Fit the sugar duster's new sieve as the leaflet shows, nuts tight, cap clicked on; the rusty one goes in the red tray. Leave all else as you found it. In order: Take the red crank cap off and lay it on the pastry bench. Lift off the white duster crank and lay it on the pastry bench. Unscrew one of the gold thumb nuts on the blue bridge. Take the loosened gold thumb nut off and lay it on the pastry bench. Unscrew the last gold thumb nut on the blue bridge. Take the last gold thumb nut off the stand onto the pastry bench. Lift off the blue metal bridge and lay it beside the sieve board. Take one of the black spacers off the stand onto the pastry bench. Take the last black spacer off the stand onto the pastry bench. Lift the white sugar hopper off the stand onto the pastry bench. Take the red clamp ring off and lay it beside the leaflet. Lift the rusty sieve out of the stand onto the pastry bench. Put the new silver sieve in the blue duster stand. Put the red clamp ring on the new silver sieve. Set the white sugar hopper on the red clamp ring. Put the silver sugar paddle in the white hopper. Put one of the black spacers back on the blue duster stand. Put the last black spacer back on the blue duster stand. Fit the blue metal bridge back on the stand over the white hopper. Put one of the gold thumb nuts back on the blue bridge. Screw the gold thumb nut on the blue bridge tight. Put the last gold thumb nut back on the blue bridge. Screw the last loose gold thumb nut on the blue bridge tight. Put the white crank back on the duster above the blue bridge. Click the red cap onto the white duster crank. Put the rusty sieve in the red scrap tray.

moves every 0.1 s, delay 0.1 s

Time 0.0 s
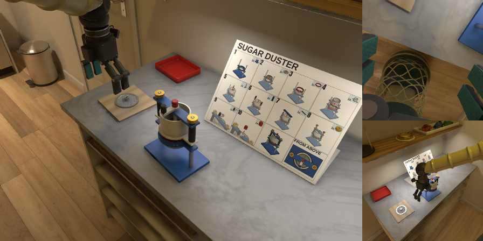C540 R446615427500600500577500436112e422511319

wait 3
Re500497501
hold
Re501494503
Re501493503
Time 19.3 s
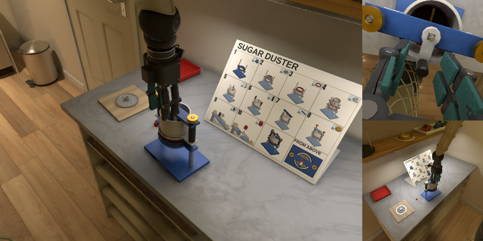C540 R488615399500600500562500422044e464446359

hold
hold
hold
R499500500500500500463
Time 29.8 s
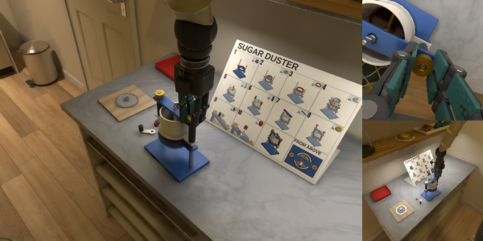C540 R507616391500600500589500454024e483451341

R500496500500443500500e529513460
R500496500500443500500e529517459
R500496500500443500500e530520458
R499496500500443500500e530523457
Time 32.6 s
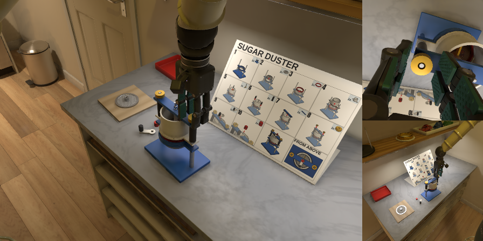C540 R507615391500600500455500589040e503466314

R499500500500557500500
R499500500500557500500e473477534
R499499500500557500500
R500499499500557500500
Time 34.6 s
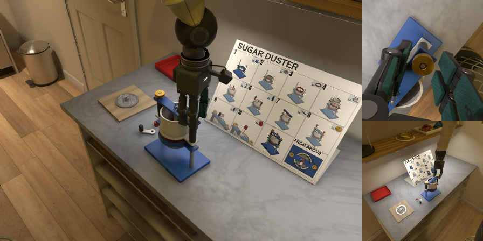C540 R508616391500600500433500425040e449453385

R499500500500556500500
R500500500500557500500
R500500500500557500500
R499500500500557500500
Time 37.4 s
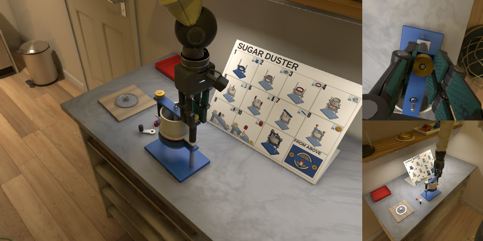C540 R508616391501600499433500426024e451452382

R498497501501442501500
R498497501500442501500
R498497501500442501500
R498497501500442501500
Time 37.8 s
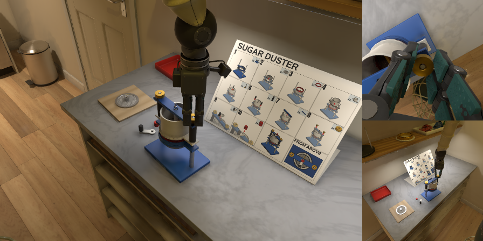C540 R508616391501600500513500401024e462449368

R498497501500442501500
R498497501500442500500
R498497501500442500500
R498496501500442501500
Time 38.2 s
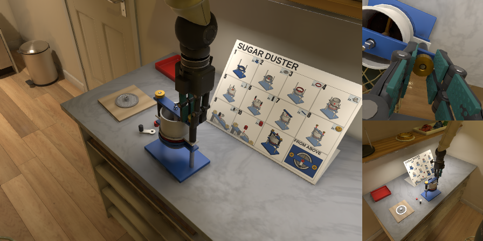C540 R508616391501600500584499446024e471449356

R498496501500441501500
R498496501500442500500
R498496501500442501500
R497496501500442501500
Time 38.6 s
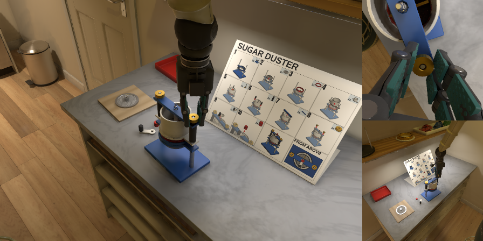C540 R508616391501600499596499529024e481451343

R497497501500442501500
R497497501500442501500
R497497501500442501500
R497497501500442501500
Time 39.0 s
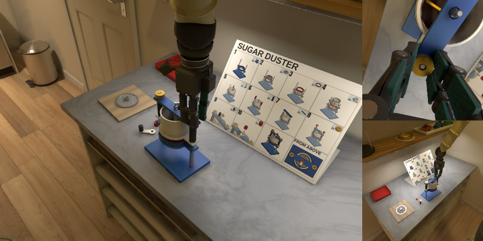C540 R508616391501600500540500592024e493457327

R497497501500442501500
R497497501500442501500
R497497501500442501500
R497497501500443501500e527532464
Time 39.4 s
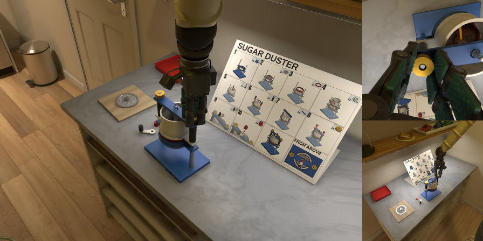C540 R508616391501600500456500590024e505468311

R497497501500445501500
R497497501500456501500
R497497501500477500500
hold
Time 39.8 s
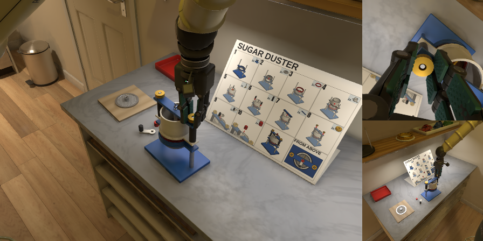C540 R508616391500600501409500540024e511477302

hold
R497497501500500501516
hold
hold
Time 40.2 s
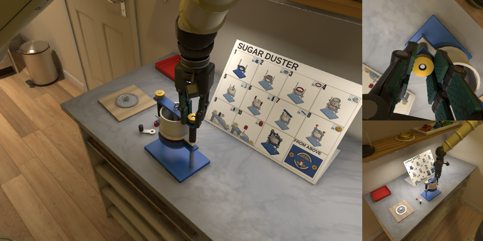C540 R507615391500600501408500539037e512477302

hold
R500500500500503500500
R500500500500521500500e493491509
R499500500499542500500e487481519
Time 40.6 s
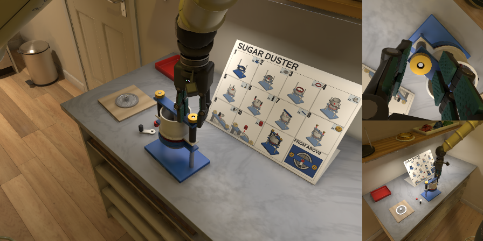C540 R507615391500600501408500540040e511477302

R499499501499553500500
R499498501500556500500e477472529
R499499500500557500500
R500499500500557500500
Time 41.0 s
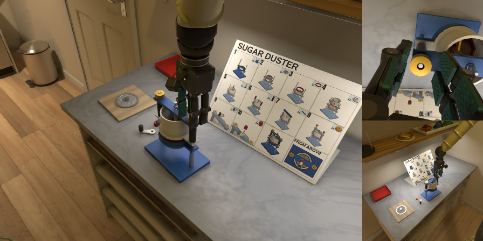C540 R507615392500600500469500595040e501464316

R500500500500557500500e471476536
R499499500500557500500
R499499500500557500500
R500499500500557500500
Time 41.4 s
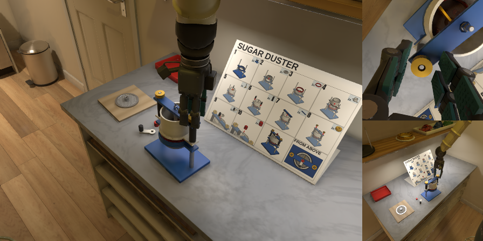C540 R507615391500600500552500585040e488454333

R500500500500557500500
R500500500500557500500
R499500500500556500500
R499499500500556500500
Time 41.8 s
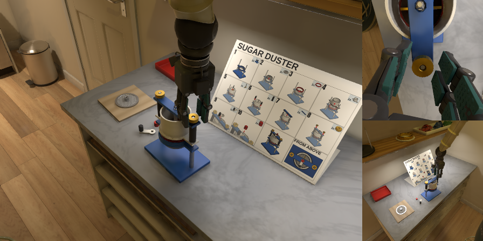C540 R507615391500600500599500516040e477449348

R500500499500557500500
R500500500500557500500
R499500500500557500500
R499499500500557500500
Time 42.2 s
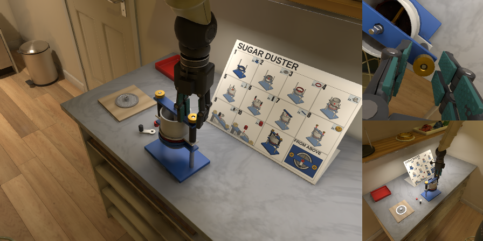C540 R507615391500600500576500435040e467448361

R499500500500556501500
R500500500500556501500
R500500500500557500500
R500499500500557500500
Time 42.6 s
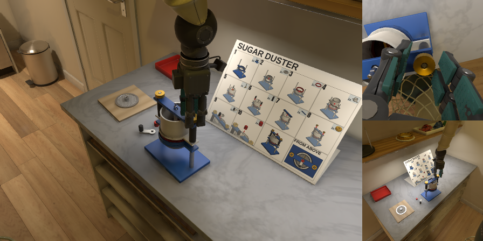C540 R507616391500600500510500401040e460449370

R499499501500557500500e477507530
R500500500500557500500
R500500500500556500500
R499501500500556500500
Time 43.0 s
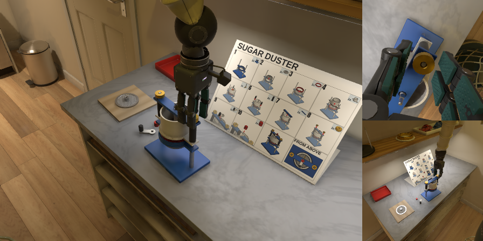C540 R507615392500600500430500428040e450452384

R499500500500557500500
R499499500500557500500
R500500500500557500500
R500501500500555500500
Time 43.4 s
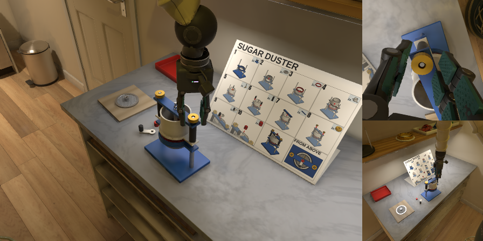C540 R507615392500600500401500517040e434463404

R500500500500537500500
R499500500500515500500
hold
hold
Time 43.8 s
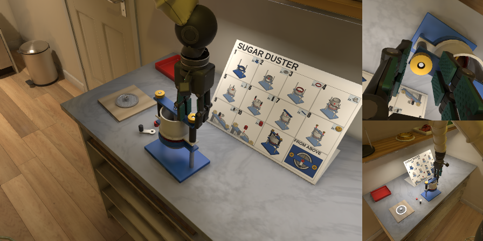C540 R507616392500600500419500558040e430468409

hold
hold
R500499500500500500477
hold
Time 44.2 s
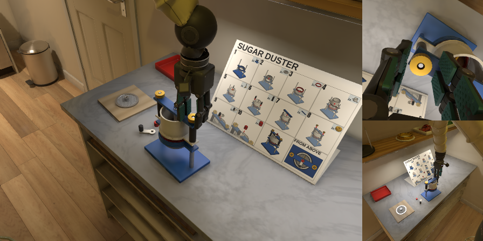C540 R507616392500600500418500558040e430467409

hold
hold
hold
hold
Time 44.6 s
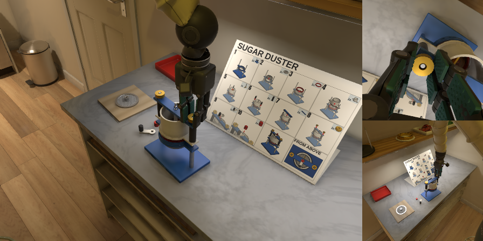C540 R508616391500600500419500558025e430467409

R498499501500491500500
R498498501500468500490
R498498501500450500500e520478472
R498497501500443500500
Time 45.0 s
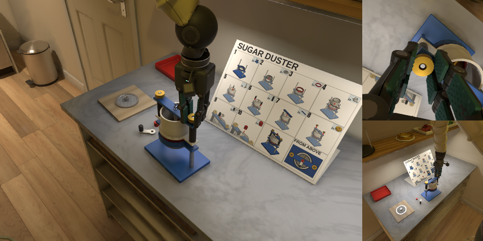C540 R508616391500600500408500540024e432465406

R498497501500442501500
R498497501500442501500
R498498501501442501500
R498498501501442501500
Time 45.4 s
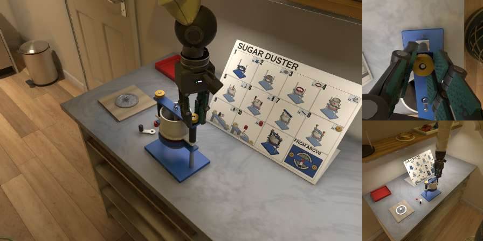C540 R508616391501600499410500457024e443455391

R498498501500442501500
R498498501500442501500
R498498501500442501500
R498498501500442501500
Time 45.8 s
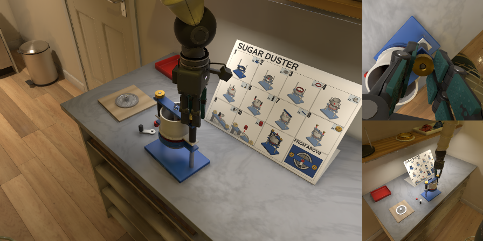C540 R507616391501600500485500401024e458449372

R498498501500442501500
R498498501500442501500
R498498502500442501500
R498498502500442500500
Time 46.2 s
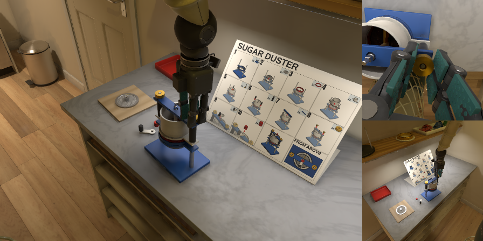C540 R507616391500600500566500425024e468448359

R498498501500442500500
R498498501500441500500
R498498501500442500500
R498498502500442500500
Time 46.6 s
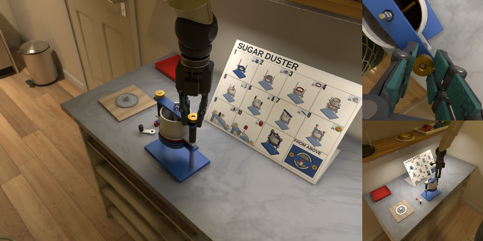C540 R508615391500600500600500501024e478450347

R498498502500442500500
R498498502500442500500
R498498502501442501500
R498498502501442501500
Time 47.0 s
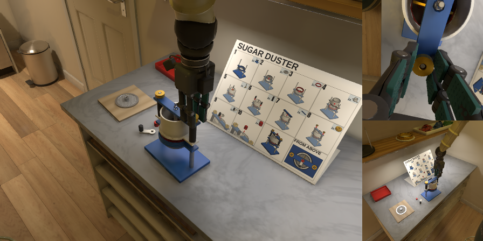C540 R508615391501600499572500570024e486453336

R498497502501441501500
R498497502500442501500
R498497502500442501500
R498497502500442501500
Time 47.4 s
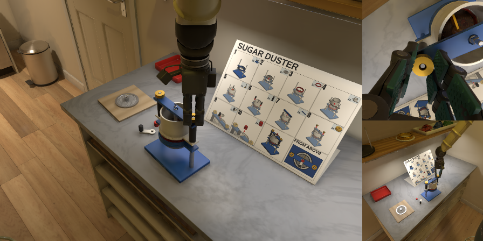C540 R508615391501600500483500599024e501464315

R498497502500443501500
R498497502500445501500e525532467
R498497502500451501500
R498497502500471501500
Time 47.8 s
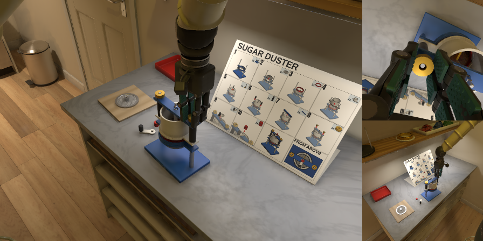C540 R508615391501600500421501561024e509474305

R498497502500490500500
hold
hold
R498497501500500500516
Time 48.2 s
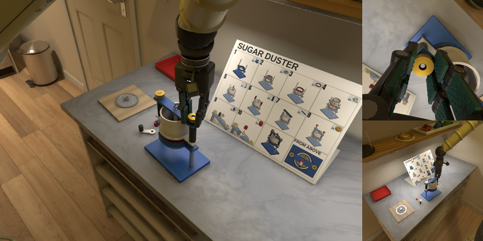C540 R508615391500600500408501539024e512477302

hold
hold
hold
R499500500501505500500
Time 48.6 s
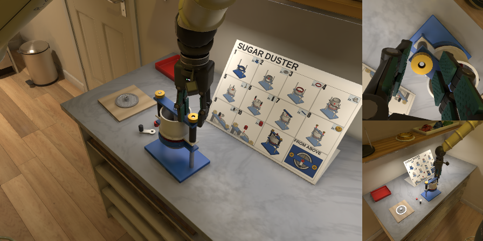C540 R507615392501600500408501539040e511477302

R500501500501525500500
R499500500500545501500
R498499501500554500500e480474527
R498499501500556500500
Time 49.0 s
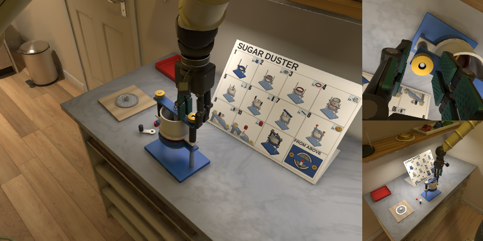C540 R508615391500600500435500576040e506469310

R499499499500557500500
R500500499500558500500
R500500500500558500500
R499499500500556500500
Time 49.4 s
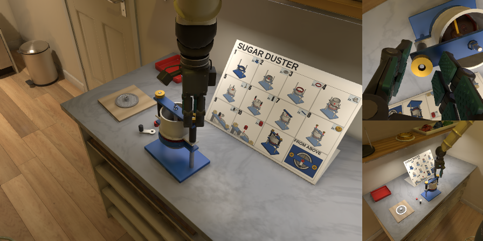C540 R507615391500600500516500599040e494457326

R499499500500556500500
R500499500500557500500
R500500500500557500500
R500500500500557500500
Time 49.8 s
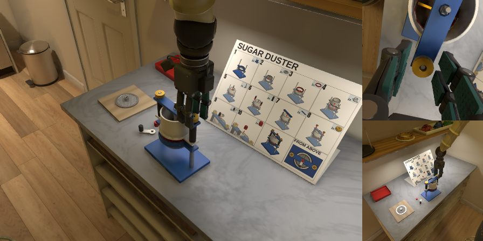C540 R507615391500600500585500552040e481451342

R499499500500557500500
R499499500500557500500
R500500500500557500500
R500500500500556500500
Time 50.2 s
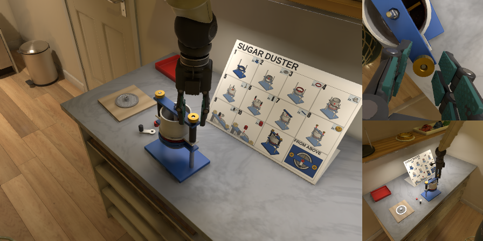C540 R507615391500600500598500478040e473449353

R500500501500556500500
R499500501500556500500
R499499500500557500500
R499499499500557500500
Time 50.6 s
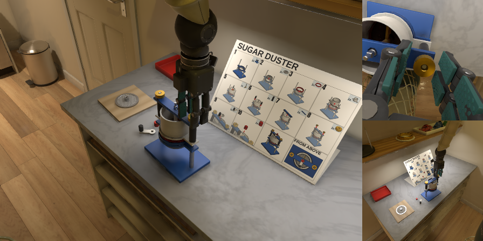C540 R507615392500600500538500407040e461449368

R500500500500557500500
R500501500500557500500
R499500501500556500500
R499500500500556500500
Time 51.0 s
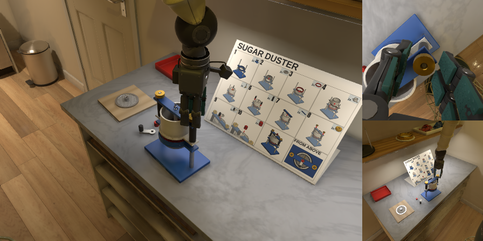C540 R507615391500600500453500412040e451452382

R499500500500557500500
R499500500500557500500
R500500500500557500500
R500500500500557500500
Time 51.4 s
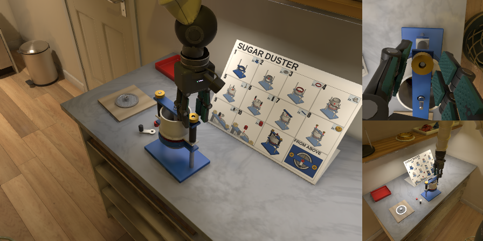C540 R507615392500600500402500478040e438459398

R500500500500557500500
R499500500500553499500
R499500500500533499500
R499500500500511500500
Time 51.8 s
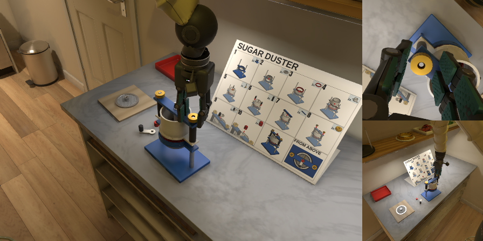C540 R507615392500600500416500555040e429468410

hold
hold
hold
hold
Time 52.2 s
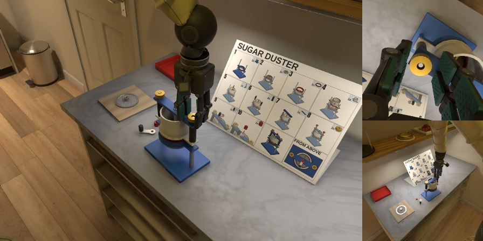C540 R507616392500600500419500558040e429468410

R500499499500500500477
hold
hold
R498500501
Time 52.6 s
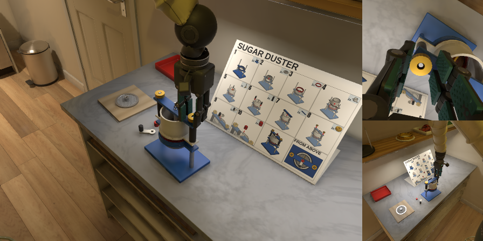C540 R508615391500600500419500558025e429468410

hold
hold
R498499501500487500490
R498498501500464500500
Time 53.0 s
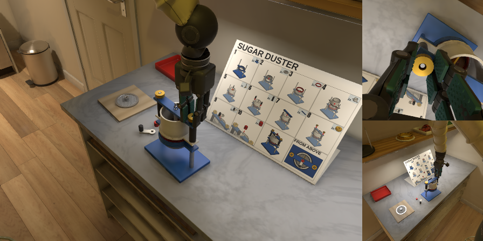C540 R508615391500600500417500556024e430467409

R498497501500447500500
R498497501500442500500
R498497501500442501500
R498497501500442501500
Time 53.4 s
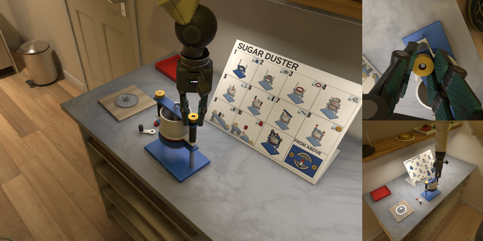C540 R508615391501600499401501484024e441457395

R498497501501442501500
R498497501501441501500
R498497501500442501500
R498497501500442501500
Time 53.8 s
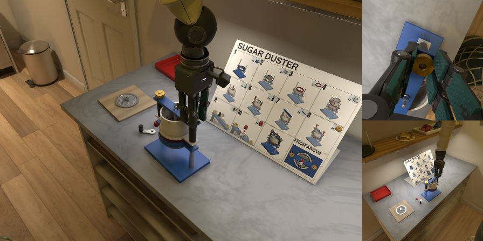C540 R507615391501600500449500414024e453451379

R498497501500442501500
R498498501500441501500
R498498502500442501500
R498498502500442501500
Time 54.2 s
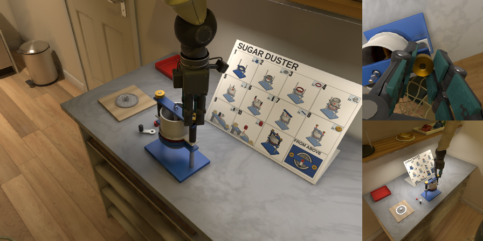C540 R507615391501600500532500405024e463448365

R498498502500441500500
R498497502500441500500
R498497502500442501500
R498497502500442501500
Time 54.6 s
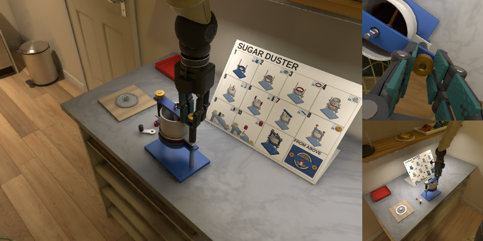C540 R508615391500600499593499463024e473448353

R498498502501442500500
R498498502501442501500
R498498502501442501500
R497497502501442501500
